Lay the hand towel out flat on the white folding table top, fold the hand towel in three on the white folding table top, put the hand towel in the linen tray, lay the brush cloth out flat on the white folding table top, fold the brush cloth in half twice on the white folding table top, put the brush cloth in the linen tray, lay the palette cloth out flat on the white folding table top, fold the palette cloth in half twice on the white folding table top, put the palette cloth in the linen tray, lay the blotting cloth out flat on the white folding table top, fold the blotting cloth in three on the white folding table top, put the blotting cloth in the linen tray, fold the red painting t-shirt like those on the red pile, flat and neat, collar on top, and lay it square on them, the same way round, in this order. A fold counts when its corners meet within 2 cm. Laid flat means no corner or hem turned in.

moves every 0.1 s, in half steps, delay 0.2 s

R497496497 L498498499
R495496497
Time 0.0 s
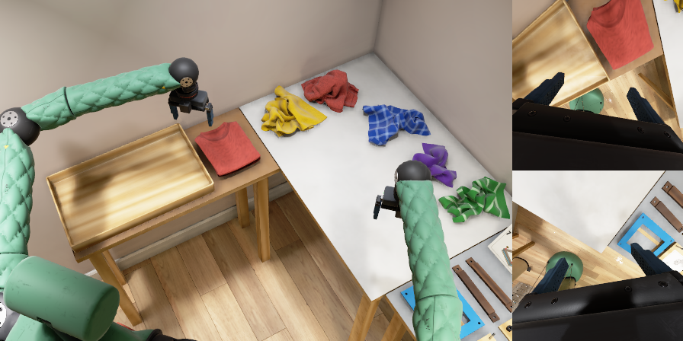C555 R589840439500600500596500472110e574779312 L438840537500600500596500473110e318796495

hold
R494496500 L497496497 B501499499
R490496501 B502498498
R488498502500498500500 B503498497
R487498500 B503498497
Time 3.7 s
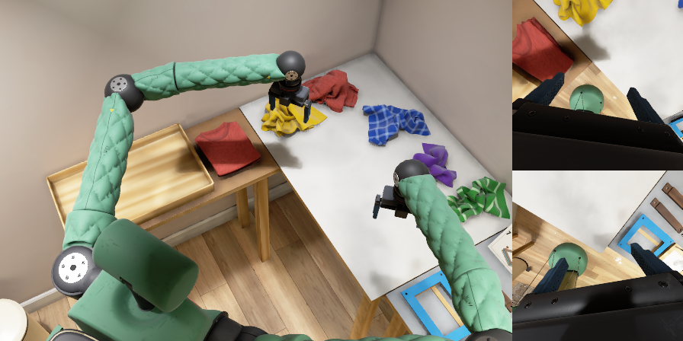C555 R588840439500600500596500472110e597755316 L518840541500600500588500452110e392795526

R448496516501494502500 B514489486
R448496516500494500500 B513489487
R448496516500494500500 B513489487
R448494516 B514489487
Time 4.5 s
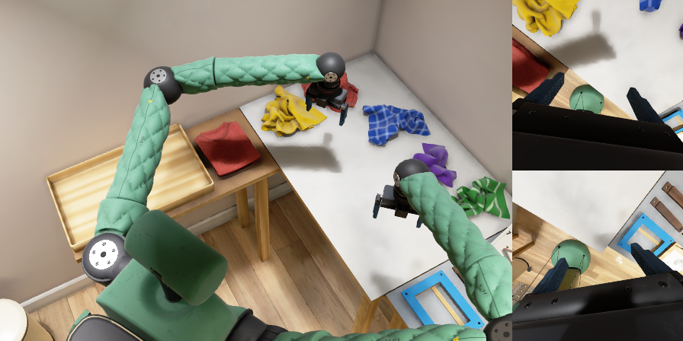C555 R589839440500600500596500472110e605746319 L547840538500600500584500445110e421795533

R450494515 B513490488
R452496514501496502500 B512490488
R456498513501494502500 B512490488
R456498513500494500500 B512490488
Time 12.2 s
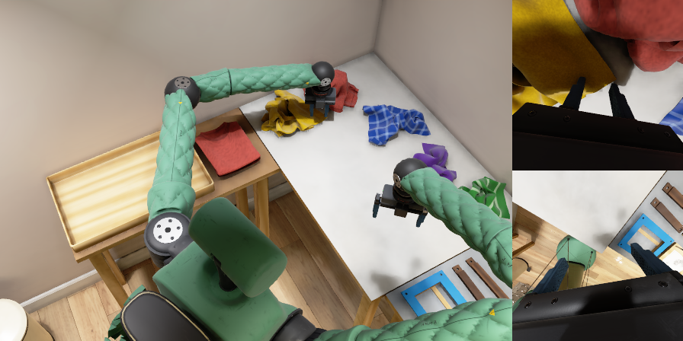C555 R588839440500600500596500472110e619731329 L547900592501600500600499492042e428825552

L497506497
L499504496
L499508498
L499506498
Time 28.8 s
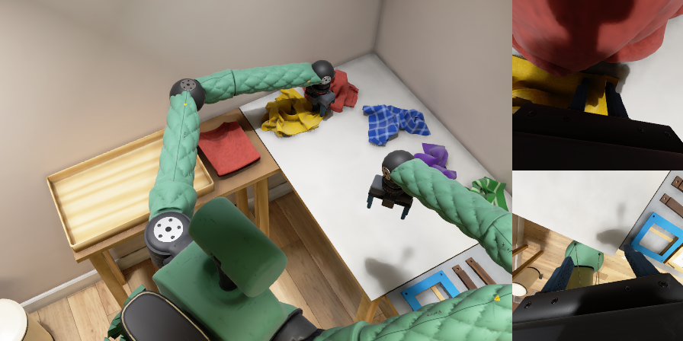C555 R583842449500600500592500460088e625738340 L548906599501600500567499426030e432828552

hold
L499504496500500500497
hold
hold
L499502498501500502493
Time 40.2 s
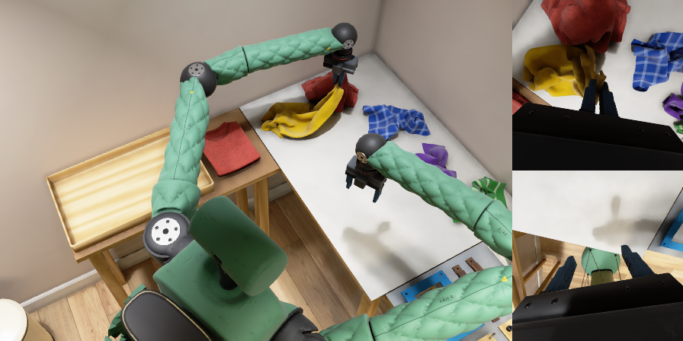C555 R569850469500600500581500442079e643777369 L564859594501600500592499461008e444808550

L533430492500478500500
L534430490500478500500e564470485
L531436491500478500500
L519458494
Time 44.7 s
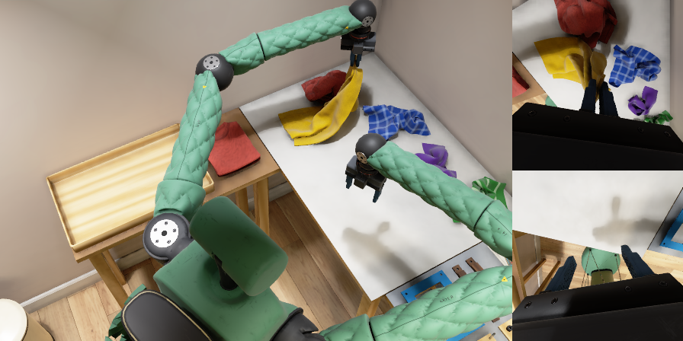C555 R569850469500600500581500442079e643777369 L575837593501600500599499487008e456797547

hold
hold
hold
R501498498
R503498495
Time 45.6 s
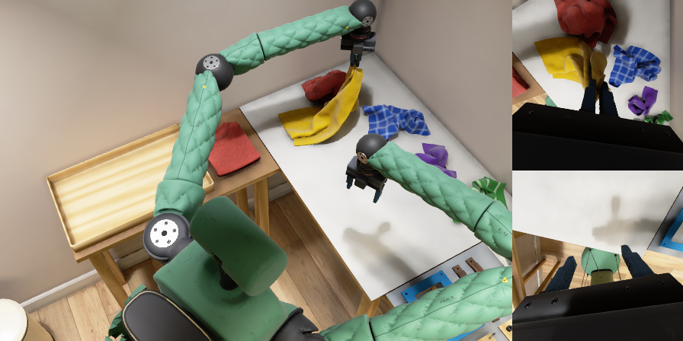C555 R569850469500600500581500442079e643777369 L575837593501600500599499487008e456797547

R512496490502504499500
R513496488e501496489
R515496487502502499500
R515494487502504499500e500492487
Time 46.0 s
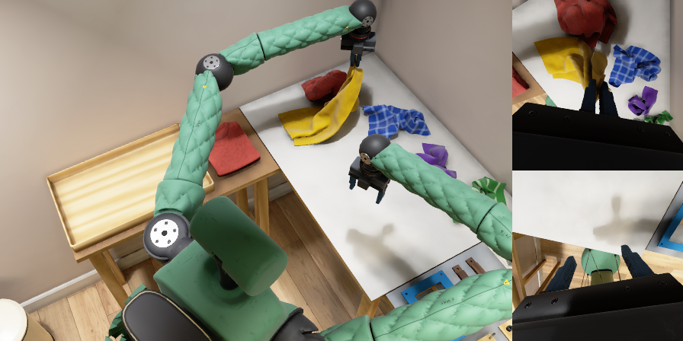C555 R571850468500600501580500441079e643775366 L575837593501600500599499487008e456797547

R517496487e498488486
R521494485502504499500
R522494483502506499500e501492481 L499496496
R522494483502506499500e498486480
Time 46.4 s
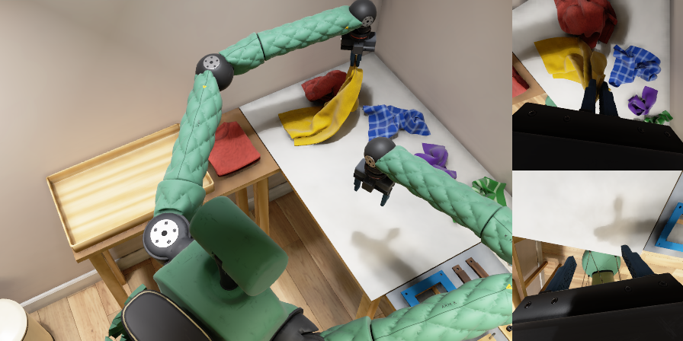C555 R575849466500600501579501439079e643772362 L575837593501600500599499487008e456797547

R523492480502506499500e497484478
R525492480502506499500e499488475
R525490480504506499500e498486473
R527492477504506499500e497488470
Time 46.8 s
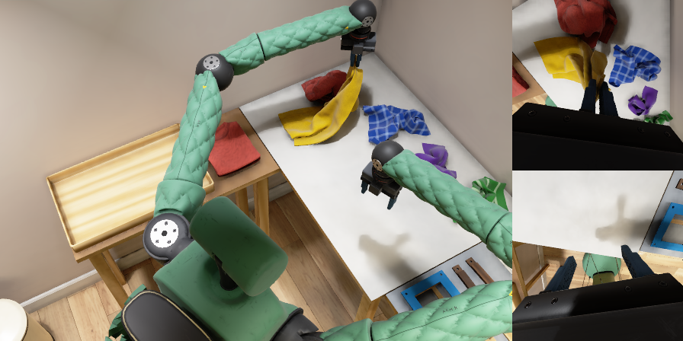C555 R580849462501600503576501436079e643768355 L575837593501600500599499487008e456797547

R528492475502506501500e497486468
R530490474502508501500e496486466
R530490474504508501500e496486466
R529490472504508501500e495488464
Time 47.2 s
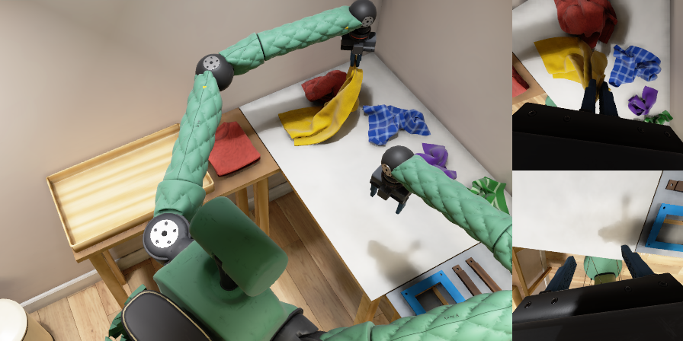C555 R586847458501600505573503432079e642763346 L575837593501600500599499487008e456797547

R531490472504508501500e495486462
R531490470504510501500e494488460
R531488470507510502500e493488456
R528488469507510502500e493490456
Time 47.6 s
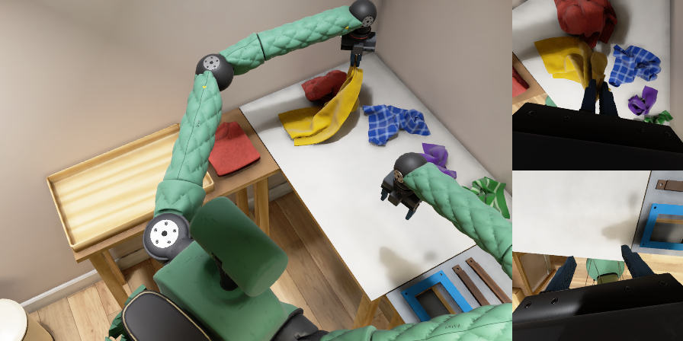C555 R592846453500600508569505428079e640759336 L575837593501600500599499487008e457797547

R529488466507510502500e492490454
R529490466507510504500e491492455
R529488466507510504500e490494453
R527488465507510504500e490496453
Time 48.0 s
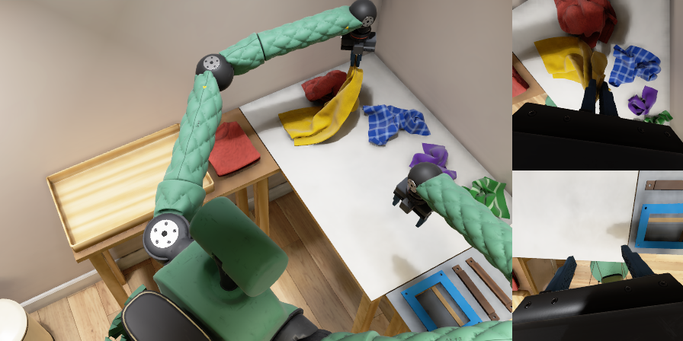C555 R599844446499599513563510423079e638756323 L575837593501600500599499487008e457797547

R524490463507510504500e490498453
R524490463510510505500e489498451
R523490464510512505500e489500449
R521490465511512507500e488504452
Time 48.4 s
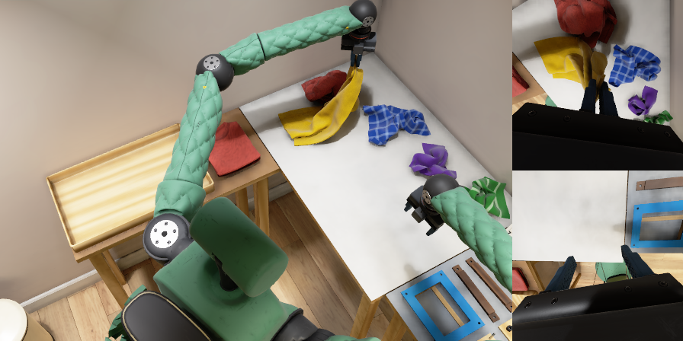C555 R605842439497598519557517420079e635755310 L575837593501600500599499487008e457797547

R519492465512510507500e488508452
R519490465512510507500e489510449
R515490466512510507500e488510452
R513492467513510509500e488514452
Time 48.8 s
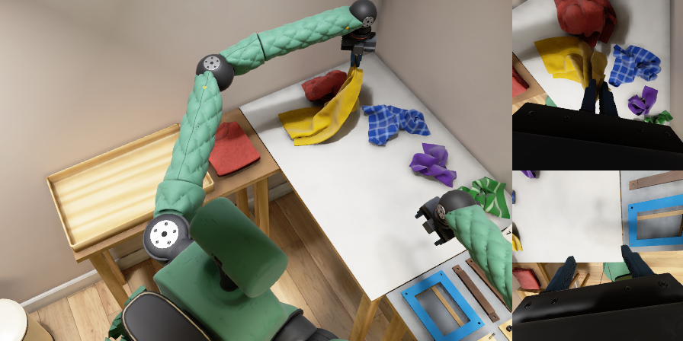C555 R610841432494596528549527417079e631756295 L575837593501600500599499487008e457797547

R512494469514510511500e488518453
R508494472516510510500e491520455
R505494474516510510500e491522455
R503494474516510510500e491524457
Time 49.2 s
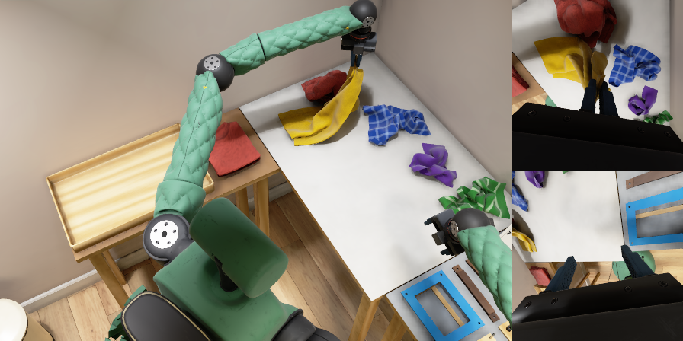C555 R614840425490592538541538417079e627760281 L575836593501600500599499487008e457797547

R501496477516510510500e492528459
R498496480518508511500e492532461
R494496481518508511500e493534462
R493496483518508511500e493538464
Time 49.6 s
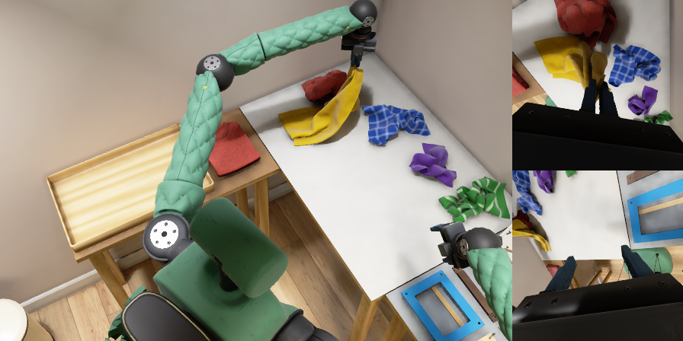C555 R615840419486586549532551420079e624767268 L575836593501600500599499487008e457797547

R489496484517508514500e497542468
R485496484513508515500e500548471
R479494479510508518500e502552472
R474496475504506520500
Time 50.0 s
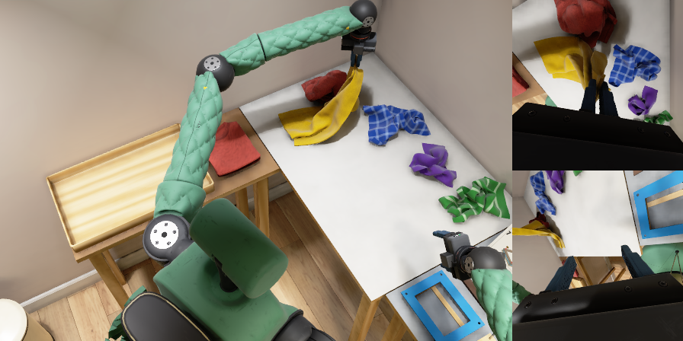C555 R614839416482577561522564426079e622777257 L575837593501600500599499487008e457797547

R469494472500506521500e506562479
R469496472496504522500e510568484
R471498473494502521500e509564489
R479502477494500514500e511560495
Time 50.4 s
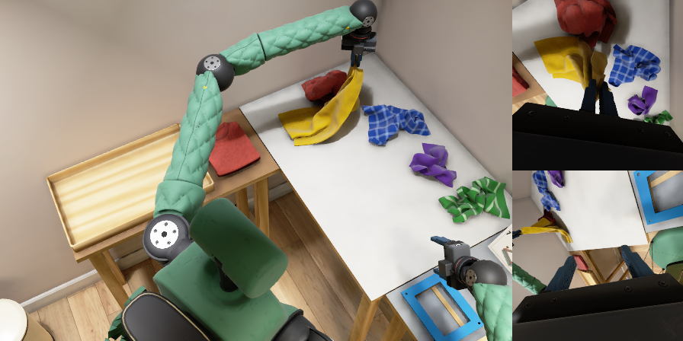C555 R609839411475571565509569428079e621790250 L575836593501600500599499487008e457797547

R485504484497498509500e516564499
R493506490500498506500e518568505
R496512493500498506500e521576508
R497514497499496504500e525586515
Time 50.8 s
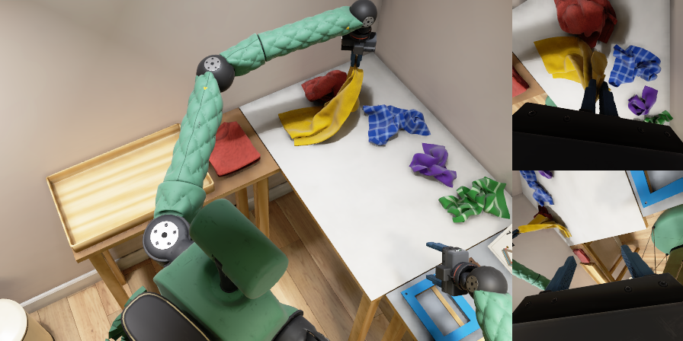C555 R605840408467570563500567426079e621802247 L575836593501600500599499487008e457797547

R496510501501494502500e530592522
R493512504501494502500
R490508507501494502500e533592532
R488512510499494502500e534590538
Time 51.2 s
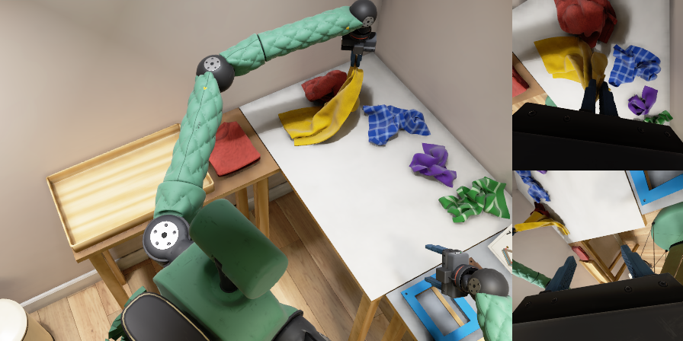C555 R605843408463569562500567426079e624812247 L575837593501600500599499487008e457798547

R487510512498492501500e531582541 Le518502497
R483510513498490501500
R480508516498490501500e534570550
R480508518498490501500
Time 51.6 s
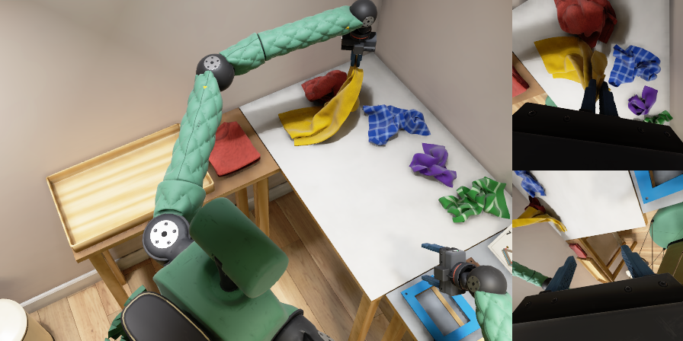C555 R603845410459568560502567426079e628824252 L575836593501600500599499487008e457797547

R480506518498490499500e530548552
R479506521497488497500e532542557
R477504521497488497500e532536557
R475506522497488497500e531534560
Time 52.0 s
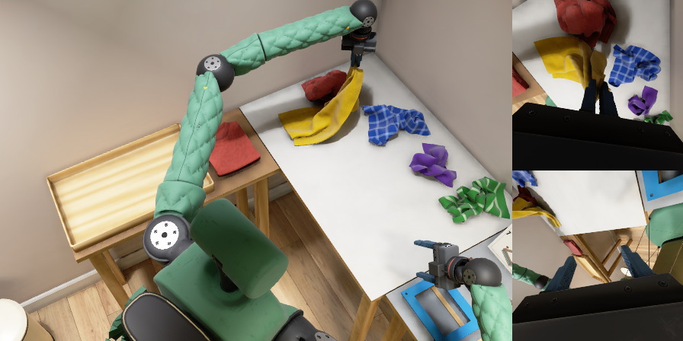C555 R600848414454569556507565425079e634835260 L575836593501600500599499487008e457797546

R477504521497490497500e529530560
R478502523496490495500e529522560
R475504522496488493500e530520564
R473500523496488493500e528514567
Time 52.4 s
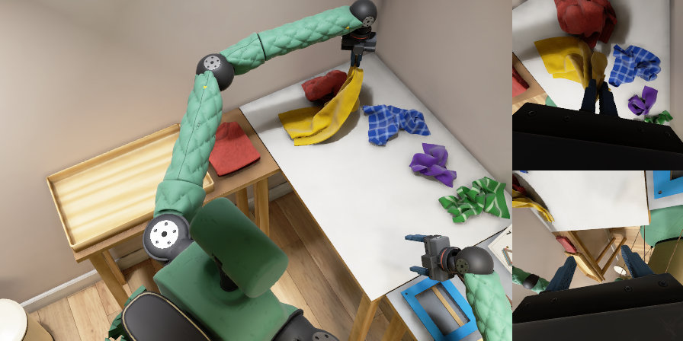C555 R596849419451572550515564424079e639840270 L575836593501600500599499487008e457797547

R473502523494488493500e528512565
R475498522494488493500e526504565
R477500521495488491500e525500563
R475500520495488491500e523498564
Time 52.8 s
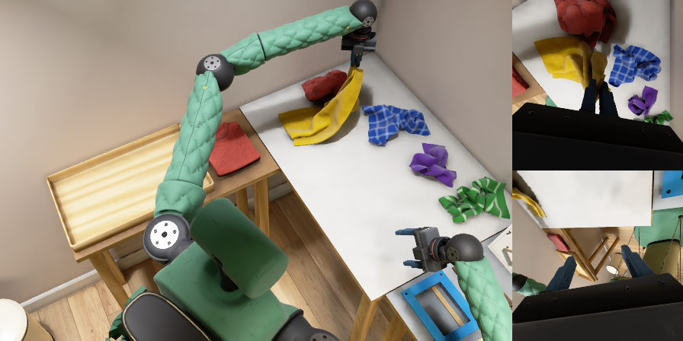C555 R591850424451576543525560424079e645841282 L575836593501600500599499487008e457797547

R477500520493488492500e522494566
R477498520493488490500e523490562
R476500518495490489500e518488561
R478498517495490489500e518486559
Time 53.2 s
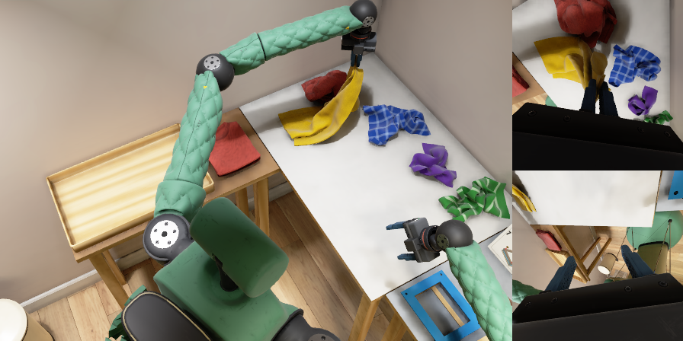C555 R587851428452580535535555424079e649840294 L575836593501600500599499487008e457796547

R480498516495490489500e515482558
R482498516494490487500e515480558
R481496514494490487500e513476557
R483498513494492487500e510476555
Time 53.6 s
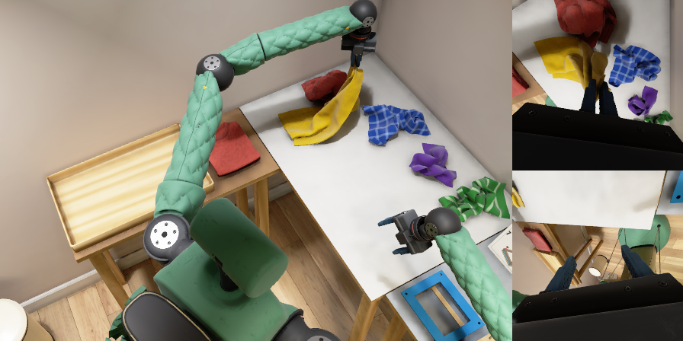C555 R583852432456585528545548425079e653836304 L575837593501600500599499487008e457797547

R485496513494492487500e510476553
R486498510492492488500e509476552
R488496510492492488500e507474552
R488494510494494487500e506470546
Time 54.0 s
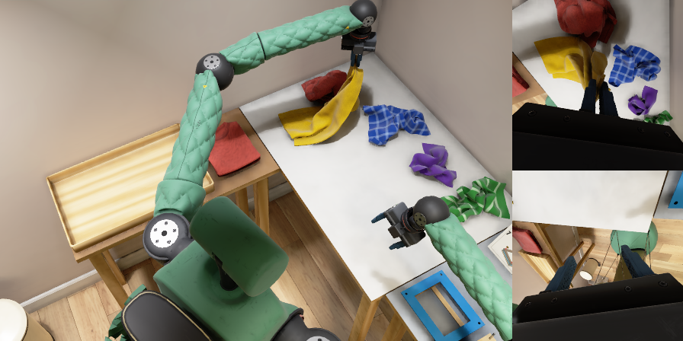C555 R580852435462590522554540426079e655829314 L575836593501600500599499487008e457797547

R490496507494494487500e504472543 Le520508498
R490494507494494487500e504468541
R492498507494494487500
R494496508497494489500e501476537
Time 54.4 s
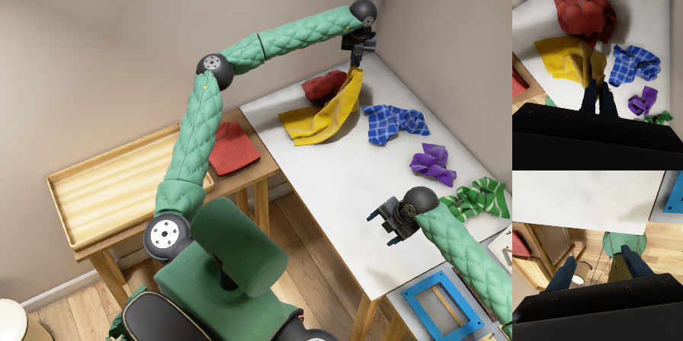C555 R578851438470594515561531427079e656822323 L575836593501600500599499487008e457797547

R495494506497494489500e500470534
R495494504495496489500e499468532
R495498504495496489500
R497494505497496489500e497474532
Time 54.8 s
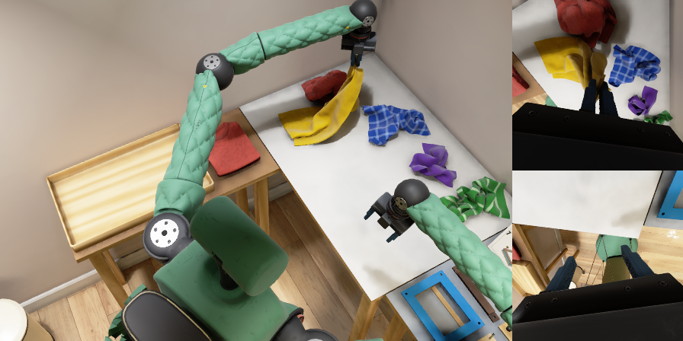C555 R577851439477597511566523429079e656815329 L575836593501600500599499487008e457796547

R497494503497496489500
R497494503497496489500e498474528
R498496501495498491500
R501494502495498491500e496478522
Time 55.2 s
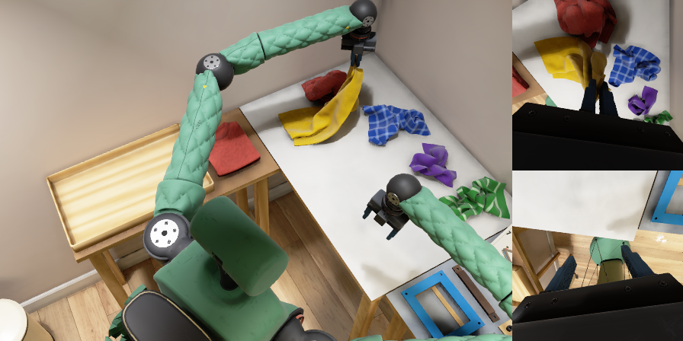C555 R576850440485599507570515430079e656809335 L575836593501600500599499487008e457796547

R499496502498498492500
R498494501498498492500e498482520
R500494500498498492500
R500494500498498492500e497486518
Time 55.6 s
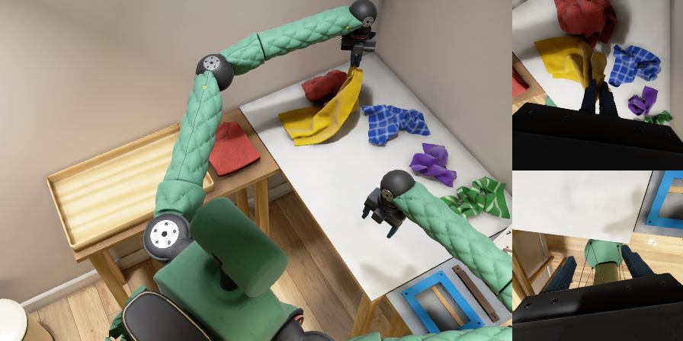C555 R576850441491600504572509431079e655804338 L575837593501600500599499487008e457797547

R500498500498500494500
R500494500498500494500e496490514
R500494500
R500496500499498496500
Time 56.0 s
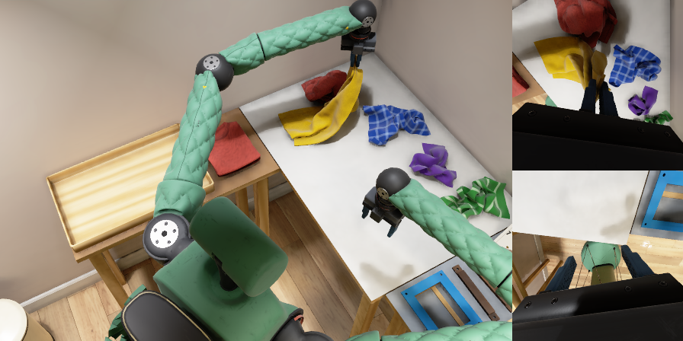C555 R577850441496600502573504432079e654800341 L575837593501600500599499487008e457797547

hold
R499496498499500498500e499496511
R499496498499500498500
hold
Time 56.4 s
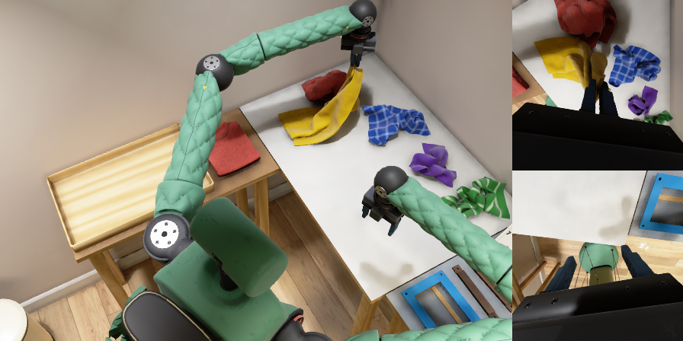C555 R577849442499600501574501432079e654798342 L575836593501600500599499487008e457797547

hold
hold
hold
hold
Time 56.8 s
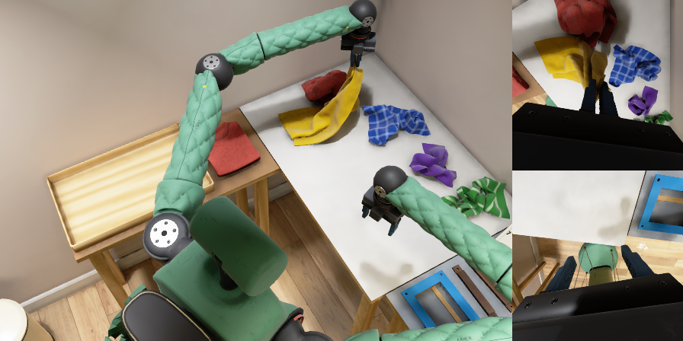C555 R577849442500600500574500432079e654797342 L575837593501600500599499487008e456797547

hold
R498498499
R496498501
hold
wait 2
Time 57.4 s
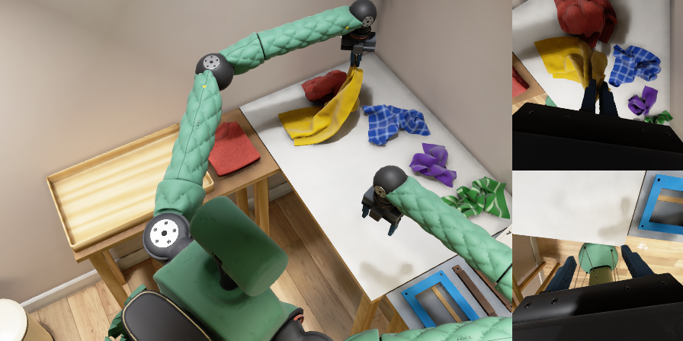C555 R577849442500600500574500432079e654797343 L575837593501600500599499487008e456796547

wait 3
R483508534500492500503
R467518571500484500500
R461522587500480500500e485508609 L498498501
R462520589500480500496
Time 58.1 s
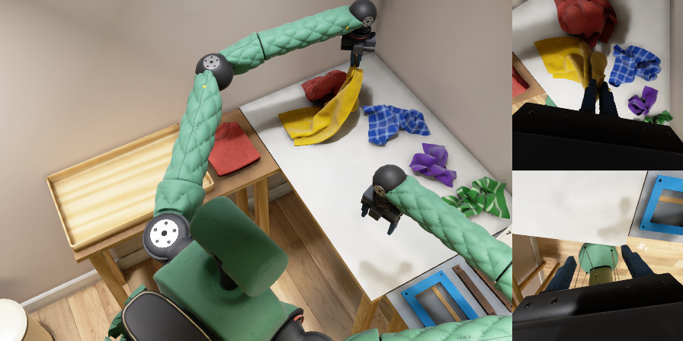C555 R576850445500600501575501434079e653797346 L575836593501600500599499488008e456797547

R462518582500480500500
R458518584502480499493
R459520585502480499500
R459522587502480499500e467518600
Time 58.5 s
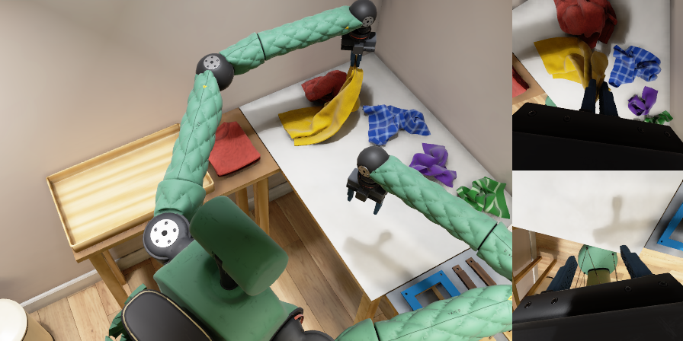C555 R568855463499600499584500446076e650798368 L575837593501600500599499487008e457797547

R462524589502480499500
R464524588502480499500
R467522583502480499500
R467518583502480499497e458522584
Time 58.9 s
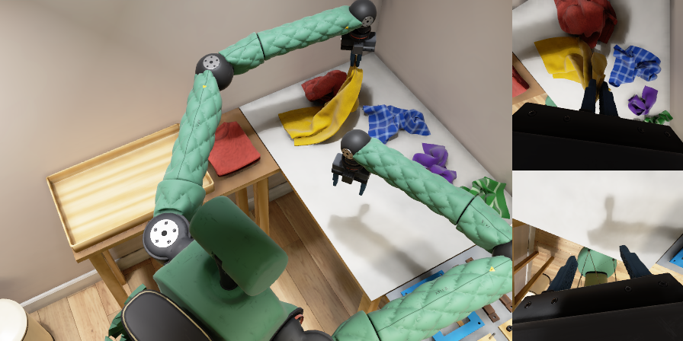C555 R560860483500600500591500459074e643800389 L575837593501600500599499487008e456797547

R467516585502480499507
R468518583502480499500
R469522585501480502500e450528578
R471520584501482502500
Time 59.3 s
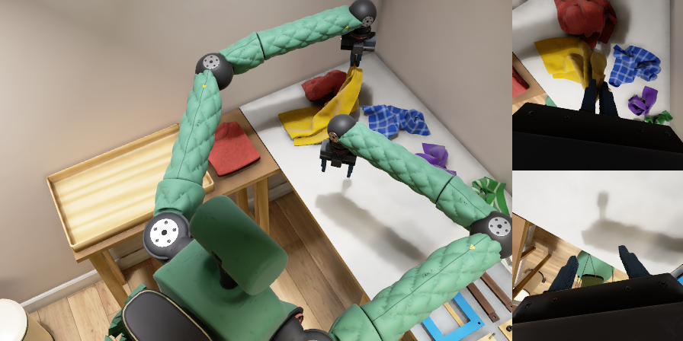C555 R552865501500600500596500472071e634803406 L575837593501600500599499487008e456796547

R470520586502480499500
R468520587502480499497
R467522585502480499507e436530573
R470526582502480499500
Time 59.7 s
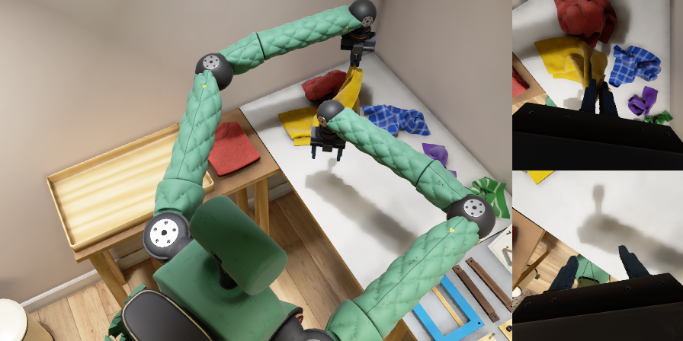C555 R546870520500600499599500486071e624807421 L575837593501600500599499487008e456797547

R472532580502482499500
R474540579502486499500e432540564
R476546578502486499500
R480542573502486501500
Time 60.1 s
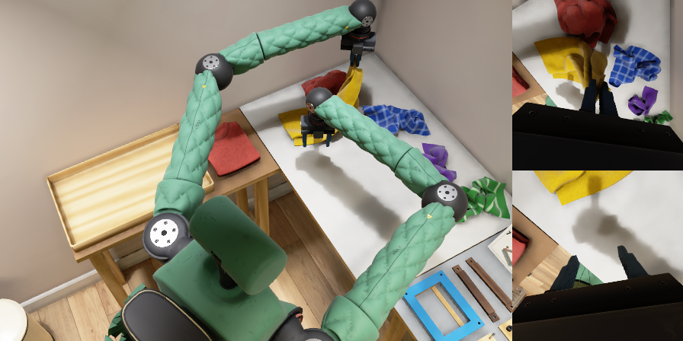C555 R539876538500600499600500501068e611812435 L575837593501600500599499487008e457797546

R490524543
R500508513504498499500
R503496497
hold
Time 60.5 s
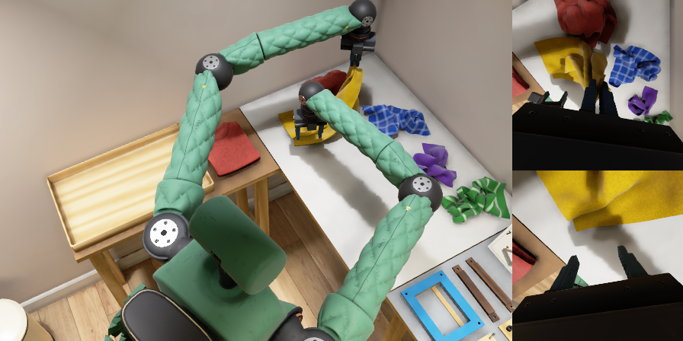C555 R535885553499600499600501509068e600819445 L575837593501600500599499487008e457797546

hold
hold
hold
R501496498
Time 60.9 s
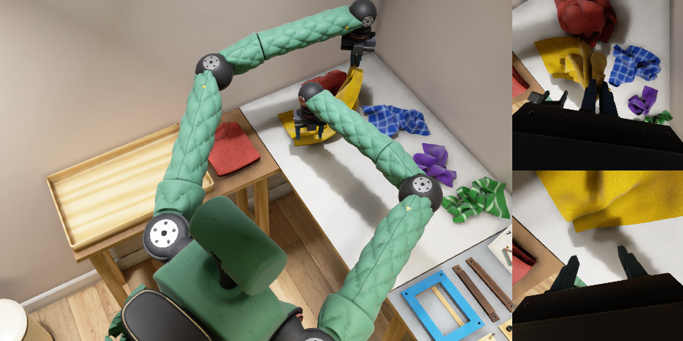C555 R535885553500600500600500510068e601818444 L575836593501600500599499487008e457797546

hold
hold
hold
hold
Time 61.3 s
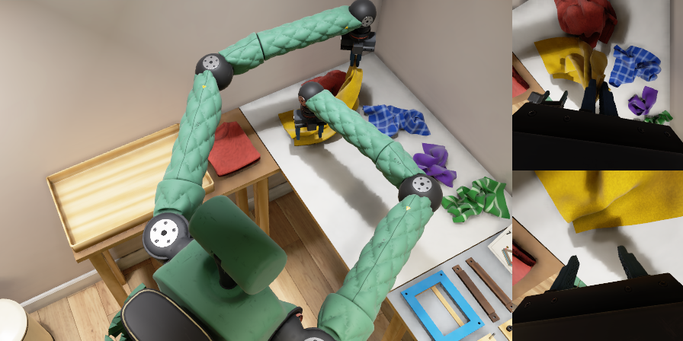C555 R535885553500600500600500509068e601818444 L575837593501600500599499487008e457797546

hold
hold
hold
hold
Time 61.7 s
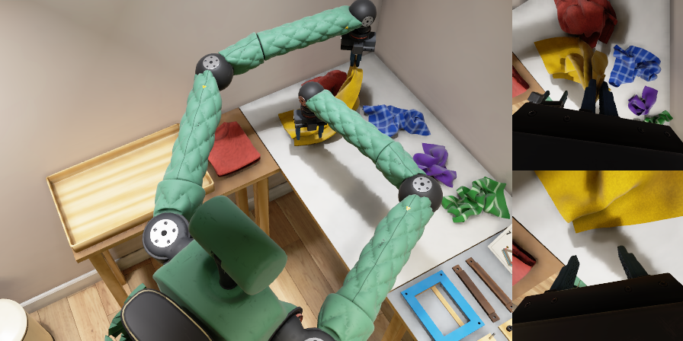C555 R535885553500600500600500509068e601818444 L575837593501600500599499487008e457797546

hold
hold
hold
hold
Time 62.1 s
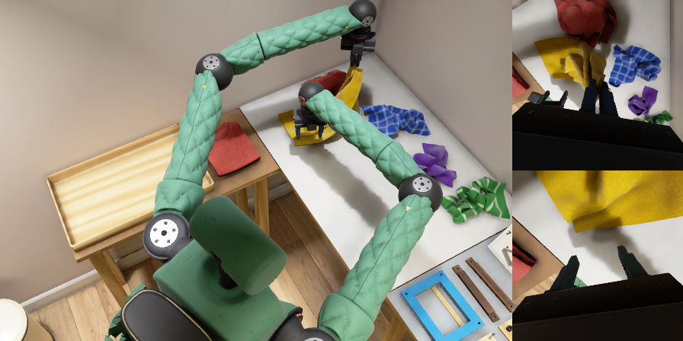C555 R535885553500600500600500509068e601818444 L575837593501600500599499487008e457797546

hold
hold
hold
hold
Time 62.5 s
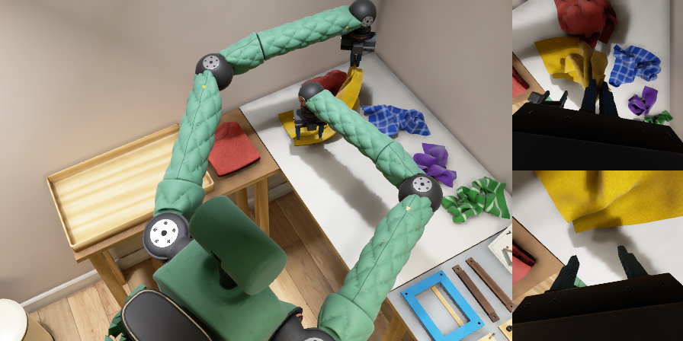C555 R535885553500600500600500509068e601818444 L575837593501600500599499487008e457797546

hold
hold
hold
hold
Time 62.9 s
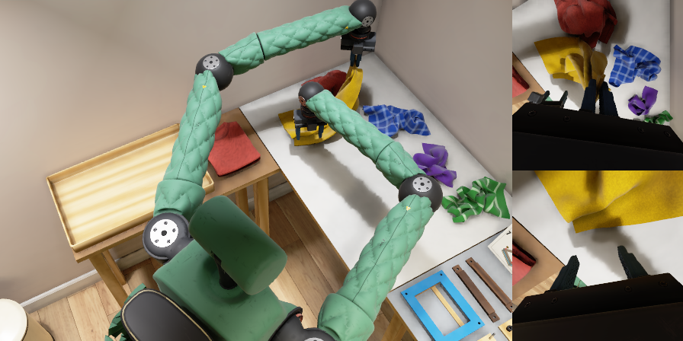C555 R535885553500600500600500509068e601818444 L575837593501600500599499487008e457797546

hold
hold
hold
hold
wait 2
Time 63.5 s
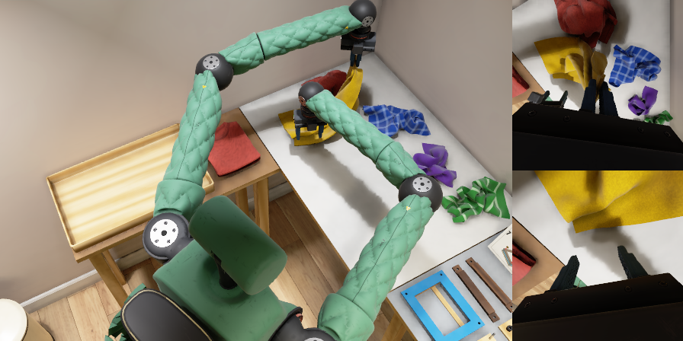C555 R535885553500600500600500509068e601818444 L575837593501600500599499487008e457797546

R502520512
R502542529e466536525
R502554535
R503552532500500500500
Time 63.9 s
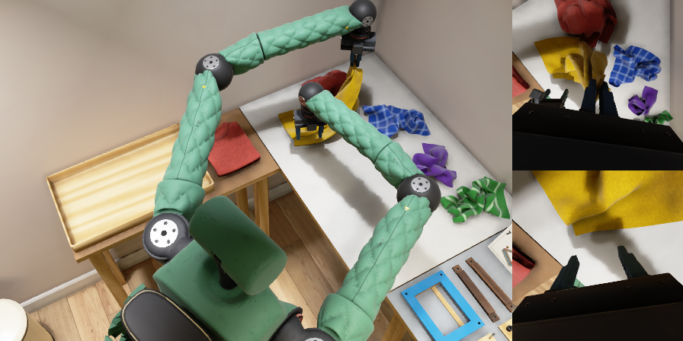C555 R535888555500600500600500509068e600820445 L575836593501600500599499487008e457797546

R504556526
R503550522
R502530512e470526517
R501510502
